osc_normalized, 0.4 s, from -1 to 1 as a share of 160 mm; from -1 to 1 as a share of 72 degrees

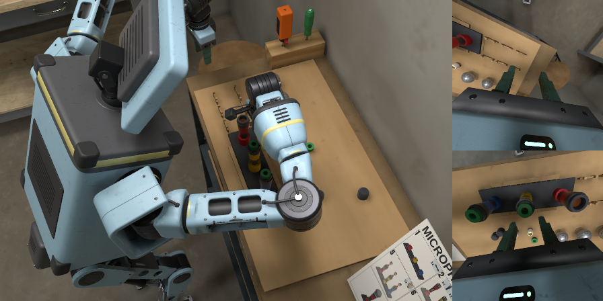R 432 -129 155, 0 -1 -100, 9 100 -1, 45. L 420 198 209, 0 0 -100, 1 100 0, 50. Base. Camera 23 -818 1291, 22 52 -83, 88 -48 -6

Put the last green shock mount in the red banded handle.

[0.457, -0.058, -0.254, 0.000, 0.000, 0.000, 0.18, 0.000, 0.000, 0.000, 0.000, 0.000, 0.000, 0.09, 0.000, 0.000, 0.000]
